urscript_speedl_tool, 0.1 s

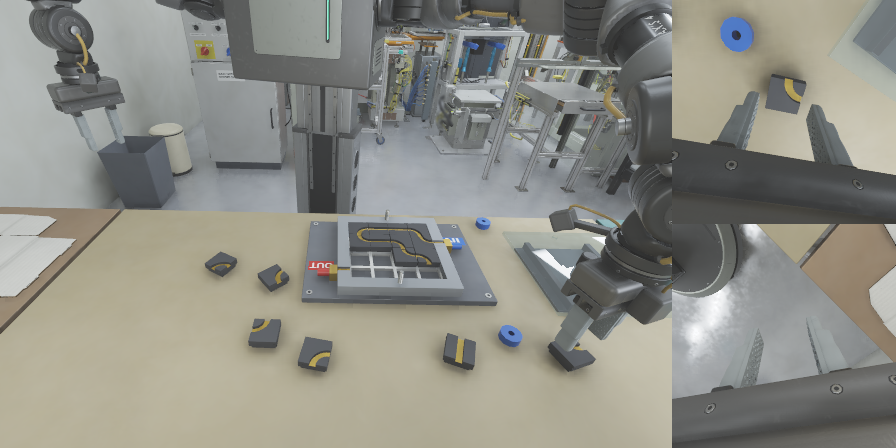R -493 270 685, 0 100 0, -58 0 -81, 45. L 334 358 270, 0 100 0, 95 0 30, 49. Base. Camera 1265, 1 57 82, 100 -2 0

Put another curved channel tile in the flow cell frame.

speedl(in_tool([0.000, 0.000, 0.000, 0.00, 0.00, 0.00]), a=5) # right
rq_move(151) # right
speedl(in_tool([0.003, 0.002, 0.007, 0.00, 0.00, 0.00]), a=5) # left
rq_move(141) # left
set_base([0.000, 0.000, 0.00])
